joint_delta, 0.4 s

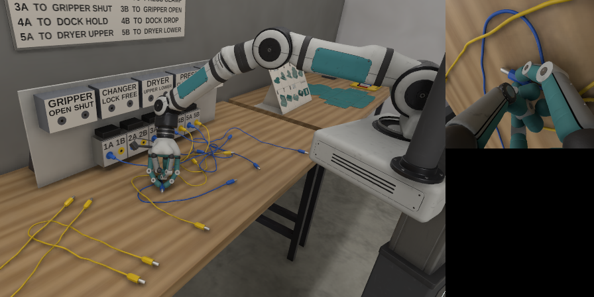R joints -31 77 55 29 66 83, 538 425 17, -42 27 -87, 28 -87 -40, 29, tips 0 29 99, 8 -6 144, 15 22 108, -9 7 145, 14 5 119. Torso joints 784. Base. Camera -252 791 593, 71 -54 -45, -57 -82 9

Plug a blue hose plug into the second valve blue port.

R502469526504505503497t500499502i487510490m500500500r513487488l501501498 B500500500
